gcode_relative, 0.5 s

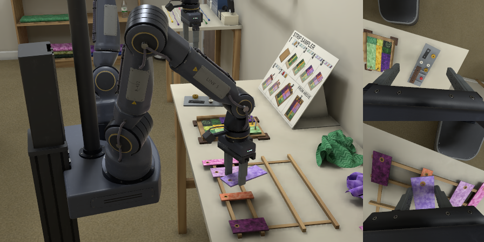R 327 -338 934, 0 -1 -100, -24 97 -1, 50. L 420 339 1127, 0 0 -100, 0 100 0, 110. Base. Camera -131 -1337 1629, 26 86 -43, 95 -30 -1

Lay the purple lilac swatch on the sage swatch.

T1 G91 G1 X68.0 Y112.5 Z1.1 A0.2 B0.0 C48.3 S45.2
T2 G91 G1 X-0.1 Y0.3 Z-0.1
